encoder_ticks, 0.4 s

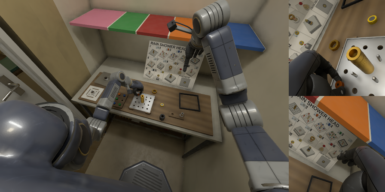R joints -8 76 -36 71 19 -106 40, 590 16 372, 0 0 -100, 100 0 0, 96, tips 15 -12 123, 21 106 124, 4 106 125, -13 107 122, -28 104 102. L joints 40 32 -34 69 46 -72 -52, 558 269 40, 1 0 -100, -77 64 -1, 2, tips 15 -34 123, 16 -57 125, 7 -45 63, -10 -43 56, -22 -42 51. Torso joints 656. Camera 100 29 689, 56 24 -79, 39 -92 0
1962,2917,1642,2855,2260,838,2498,96,15,-12,123,21,106,124,4,106,125,-13,107,122,-28,104,102,2508,2416,1664,2834,2574,1229,1456,2,15,-34,123,16,-57,125,7,-45,63,-10,-43,56,-22,-42,51,656

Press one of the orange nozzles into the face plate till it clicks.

1963,2918,1642,2858,2260,835,2498,96,15,-12,123,21,106,124,4,106,125,-13,107,122,-28,104,102,2510,2416,1664,2846,2569,1218,1464,0,20,-63,110,21,-31,111,7,-45,63,-10,-43,56,-21,-42,51,655
